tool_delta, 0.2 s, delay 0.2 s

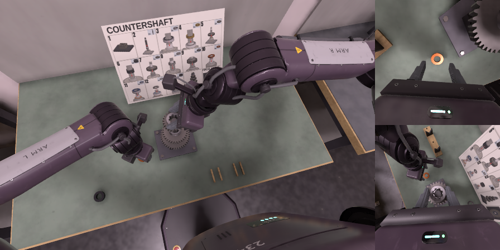R -19 487 202, -50 87 4, 9 0 100, 41. L -138 673 136, 1 100 0, 92 -1 -39, 59. Base. Camera 1577, 4 94 35, 100 -5 0

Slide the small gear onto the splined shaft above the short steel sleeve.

R491500514501501500461 L500500500 B500500500
